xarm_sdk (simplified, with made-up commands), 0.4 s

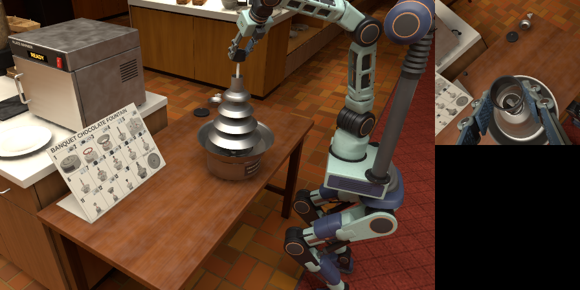R 480 103 510, 41 -40 -82, -70 -71 0, 49. Base. Camera 151 1313 923, 27 -80 -54, -95 -33 1
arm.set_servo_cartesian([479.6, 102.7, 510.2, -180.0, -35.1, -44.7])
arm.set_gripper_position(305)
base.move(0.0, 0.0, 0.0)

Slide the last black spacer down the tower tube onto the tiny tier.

arm.set_servo_cartesian([476.3, 110.2, 481.7, -179.9, -35.0, -44.7])
arm.set_gripper_position(237)
